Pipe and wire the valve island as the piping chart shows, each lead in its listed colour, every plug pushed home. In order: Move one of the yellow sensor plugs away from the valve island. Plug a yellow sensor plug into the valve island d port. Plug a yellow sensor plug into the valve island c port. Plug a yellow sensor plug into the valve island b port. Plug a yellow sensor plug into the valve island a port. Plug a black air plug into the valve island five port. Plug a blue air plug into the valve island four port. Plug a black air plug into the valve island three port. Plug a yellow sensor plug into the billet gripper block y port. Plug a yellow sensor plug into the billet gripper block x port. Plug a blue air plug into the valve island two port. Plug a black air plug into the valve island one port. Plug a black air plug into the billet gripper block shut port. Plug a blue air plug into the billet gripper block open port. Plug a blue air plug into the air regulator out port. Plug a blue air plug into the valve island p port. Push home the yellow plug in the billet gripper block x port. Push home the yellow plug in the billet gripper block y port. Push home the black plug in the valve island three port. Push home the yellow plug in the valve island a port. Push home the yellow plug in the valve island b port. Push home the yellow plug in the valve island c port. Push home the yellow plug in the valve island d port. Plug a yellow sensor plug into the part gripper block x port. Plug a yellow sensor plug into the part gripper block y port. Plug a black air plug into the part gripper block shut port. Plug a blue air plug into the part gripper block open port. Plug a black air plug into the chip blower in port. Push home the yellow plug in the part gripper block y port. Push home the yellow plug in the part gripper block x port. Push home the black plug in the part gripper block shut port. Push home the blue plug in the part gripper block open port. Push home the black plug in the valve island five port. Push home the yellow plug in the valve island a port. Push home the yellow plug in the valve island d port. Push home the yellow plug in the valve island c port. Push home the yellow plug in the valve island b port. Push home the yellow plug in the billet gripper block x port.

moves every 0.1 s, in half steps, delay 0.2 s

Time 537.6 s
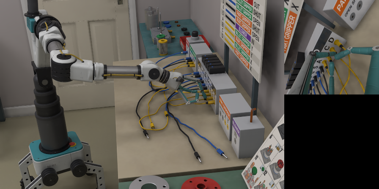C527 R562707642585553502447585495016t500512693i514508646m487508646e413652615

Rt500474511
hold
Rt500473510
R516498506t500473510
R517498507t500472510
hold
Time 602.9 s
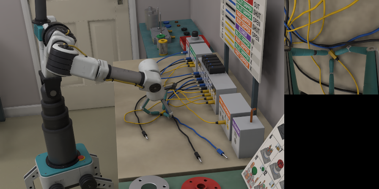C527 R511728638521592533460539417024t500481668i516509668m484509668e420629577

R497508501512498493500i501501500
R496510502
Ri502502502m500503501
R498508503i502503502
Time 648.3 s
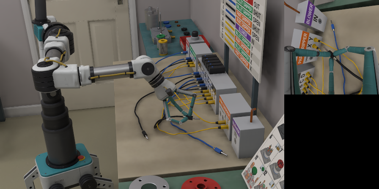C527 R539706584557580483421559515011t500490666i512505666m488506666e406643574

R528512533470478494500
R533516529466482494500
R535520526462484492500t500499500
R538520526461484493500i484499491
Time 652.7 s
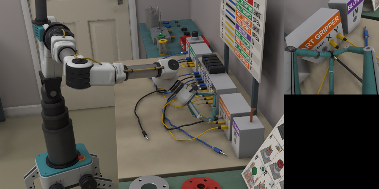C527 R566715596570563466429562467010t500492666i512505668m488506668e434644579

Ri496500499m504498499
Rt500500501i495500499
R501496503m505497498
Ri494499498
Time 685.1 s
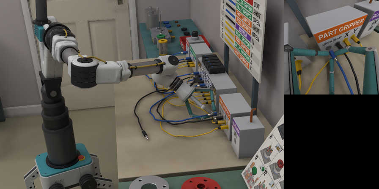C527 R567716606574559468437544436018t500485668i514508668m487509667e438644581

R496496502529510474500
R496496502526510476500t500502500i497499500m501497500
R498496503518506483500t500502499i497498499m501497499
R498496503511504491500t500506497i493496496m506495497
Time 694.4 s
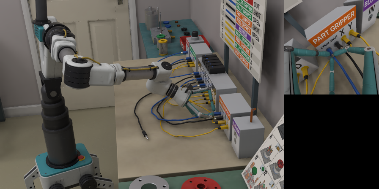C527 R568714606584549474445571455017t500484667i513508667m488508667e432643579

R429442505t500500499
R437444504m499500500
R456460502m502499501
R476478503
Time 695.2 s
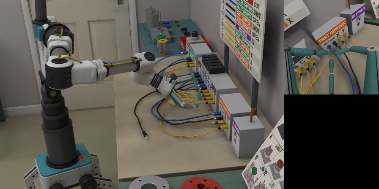C527 R553702608583549474445571456027t500480668i517510668m482510668e417641575

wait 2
R493496500502504501500t500499500i502501500m499501500
R488498499503508502500
R477500499507516504500
R469502499508522506500
R459504497512530508500
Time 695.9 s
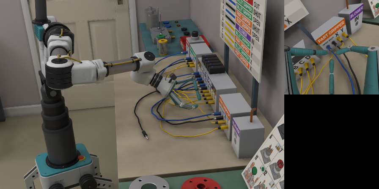C527 R552703607582550473443571458029t500479668i518511668m482511668e417641575

R455504496513534509500
R450504495515538510500
R450504495515538510500
R449504497515538510500
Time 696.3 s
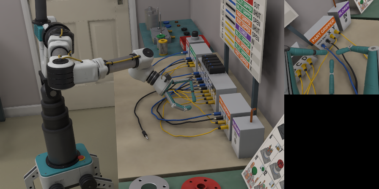C527 R545704605574556463434571474030t500479668i519511668m482511668e418642575

R447504496515538510500
R448504494517540511500
R450504495517540511500
R452504497515540510500e519510503
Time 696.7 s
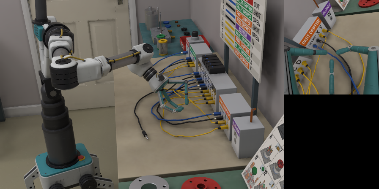C527 R535706603561564453427568497030t500479668i519511668m482511668e421642576

R450504495515538510500
R450506495516538508500
R450508495518538505500
R450510495518538502500
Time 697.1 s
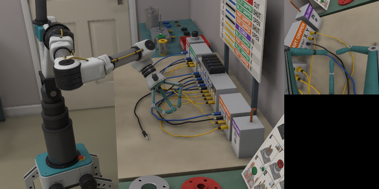C527 R526708601545572447425562521030t500479668i519511668m482511668e424643577

R450510495517538499500
R448508494517538499500
R448508494518540498500
R448508494518540498500
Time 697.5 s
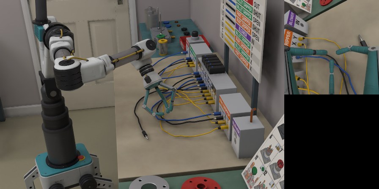C527 R516711600532578447431558544030t500479668i519511668m482511668e424644577

R451510494518538498500
R448510494518538498500e473508494
R448510494518538498500e474508495
R447508496518538498500e470510494
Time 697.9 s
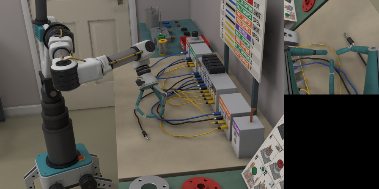C527 R507713599521584449445553565030t500479668i519511668m482511668e422644576

R450508495517538497500
R455510496517534497500
R462508496514530497500
R471504497511522498500
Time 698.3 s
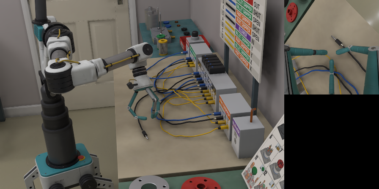C527 R497716598512588455463546581030t500479668i519511668m482511668e417645575

R479502498507516500500
hold
R494498501
hold
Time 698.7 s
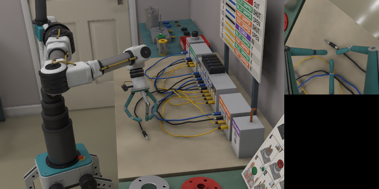C527 R492717597507591459474541588030t500479668i519511668m482511668e413645575

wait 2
R496504495497500498500
R493512486491498496500t500502500i498499500m502499500
R490524476484496494500t500503498i497498498m503498498
R487532469480496494500t500502500i498499500m502499500
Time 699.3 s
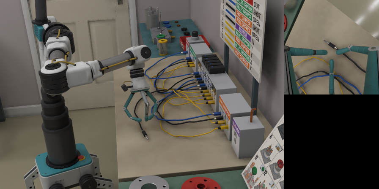C527 R492718597507591459475541588030t500479668i519511668m482511668e413645575

R490536469482498495500
R491534474486498496500e491502499
R494532484492498497500
R497528491
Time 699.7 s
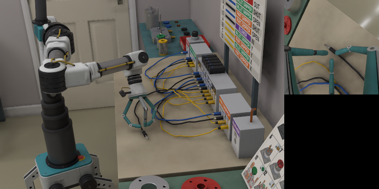C527 R491723591510586450475551583025t500481667i517510667m484509667e411644574

R498520496498500499500
R498512499
R497506501
Rm499502501
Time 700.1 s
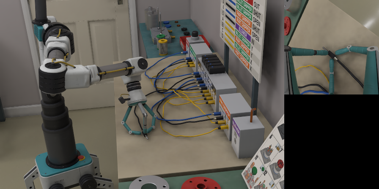C527 R490728589512584447475554581024t500481668i516509667m484509667e411645574

hold
R498504499i500503502
Rm499504502
Ri500504502
hold
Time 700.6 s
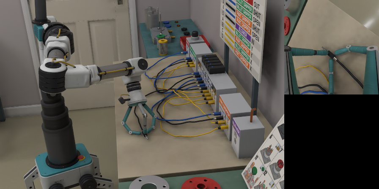C527 R490728589512585448475553581023t500481668i516507666m484507666e411645574

Ri500505503m499505503
R501504498500498500500
R501504498503498502500m499505503
R501506498506496502500i500505503m499505503
R501506498t500503500i498502502m502502502
R501506498503498499500t500502499i498500500m502500500
Rt500509495i490495495m510495495
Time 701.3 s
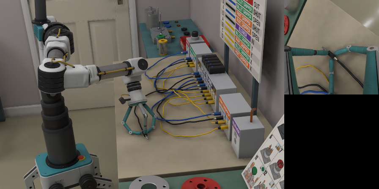C527 R490728589511586450474551582024t500481668i516509667m484508667e410645574

Rt500513492i485492492m515492492
Rt500509496i490495496m509495496
Rt500502501i493498498m506498498
Ri492498497m507498497
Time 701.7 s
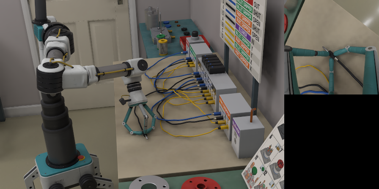C527 R491729589512587451473550582013t500487664i513506665m489506665e409645574

Ri491498496m508498496
Rt500496505i495500498m504500498
R498500499t500495505i496501498m503501498
R498496499i495501498
R498490499
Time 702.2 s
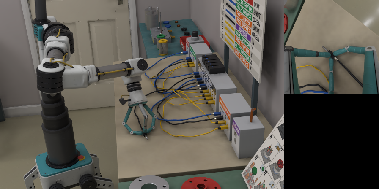C527 R491728589512586451473550582012t500490663i513506666m488505666e409645574

R498484499i496500498
R499478502t500502498i498499499m503499499
R498474503t500503498i497498499m504499499
R498468503t500503497i496498498m504498498
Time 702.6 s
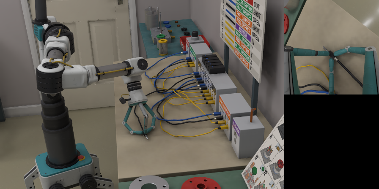C527 R491727588512586451473550582015t500485667i512507666m488506666e409644574

R497464501t500504499i494497498m506497498
R497466501t500504499i492497497m507497497
R499474502m509497496
R498484503t500503499i491497495m510497495
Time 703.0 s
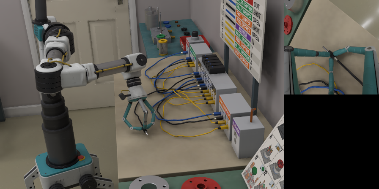C527 R491722589512586451473550582012t500489664i512506666m488505666e408644574

Ri490496495
Rt500503499i489496494m511496494
Ri488496493m512496493
Rt500503499i487496493m513496493
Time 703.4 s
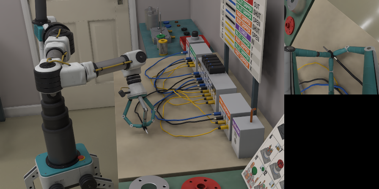C527 R491720589512586451473550582010t500491664i512505666m488505666e407644574

Rt500503498i486495492m514496492
Rt500504498i485495491m515495491
Ri484495491m516495491
hold
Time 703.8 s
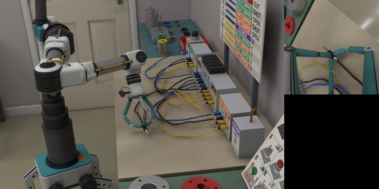C527 R491720589512586451473550582010t500493663i512505666m488505666e407644574

Rt500501500i485496491m515496491
Rt500501501i485497492m515497492
Rt500500502
Ri486497492
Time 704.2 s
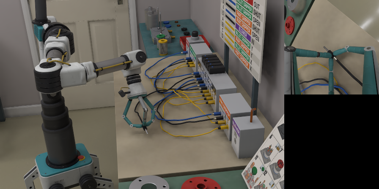C527 R491720589512586451473550582009t500493662i512505666m488505666e407644574

Rt500499502i486498492m514498492
Rt500498502
Rt500498502i487499493m513499493
Rt500498501i488499493
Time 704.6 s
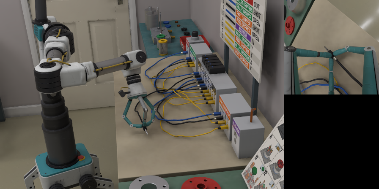C527 R491720589512586451473550582009t500493664i512505666m488505666e407644574

Rt500498501m512499493
hold
Rt500501500i486497492m514497492
Rt500503499i484497491m516497491
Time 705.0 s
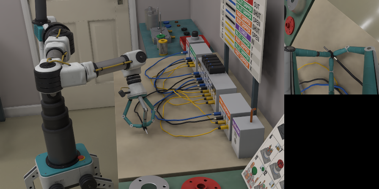C527 R491720589512586451473550582011t500490665i512506666m488506666e407644574

hold
hold
Rm515497491
Rt500501500i485498492m515498492
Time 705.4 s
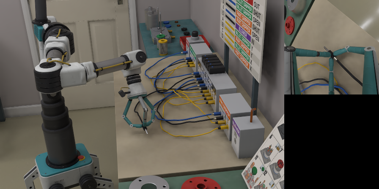C527 R491720589512586451473550582011t500491665i512506666m488506666e407644574

hold
hold
R500488493t500500501i486498492m514498492
R504478483497502501500t500499501e496506499
R509460468494506498500
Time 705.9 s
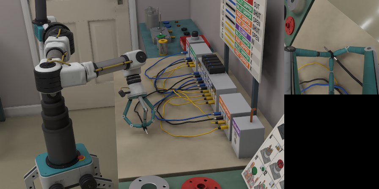C527 R491720589512586451473550582011t500492665i512506666m488506666e407644574

R517446453491508496500i486498493
R524432439488508497500
R530426431488506497500i486498492
R541430429489496498500m515498492e500498500
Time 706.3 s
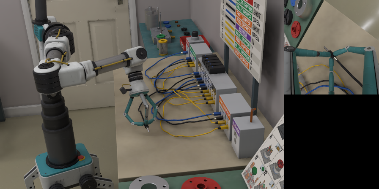C527 R493713582511584448476553581011t500491665i512506666m488506666e407644574

R551442431492486497500i485498492e496504499
R564456432495474497500
R571466437497466498500
R574476444498460499500
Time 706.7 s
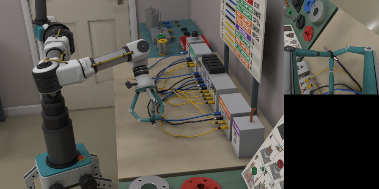C527 R501702570514581444474558577011t500490665i512506666m488506666e407644574

R569484450498458499500
R562492457499458497500
R554500466499458497500e488510499
R547506476499456497500
